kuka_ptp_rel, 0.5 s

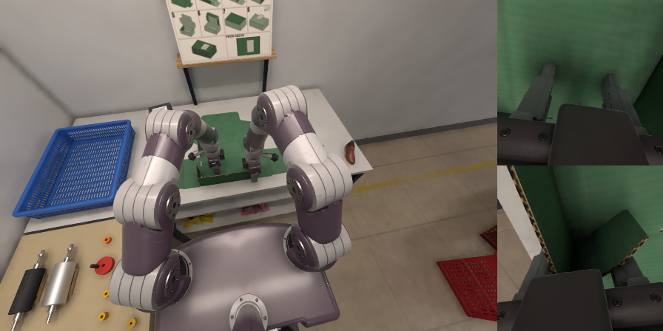R joints -12 31 31 97 0 21 -77, 417 -116 25, -1 0 -100, 100 -3 -1, 58. L joints -19 50 15 82 0 33 -73, 491 44 15, 0 0 -100, -100 2 0, 58. Torso joints 687. Base. Head -11 57. Camera 7 -14 750, 53 -11 -84, -20 -98 0

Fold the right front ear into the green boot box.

R: PTP_REL {A1 -3.24, A2 0.03, A3 -0.11, A4 -0.19, A5 -0.78, A6 0.17, A7 4.06}
R: GRIP(30.1)
L: GRIP(59.7)
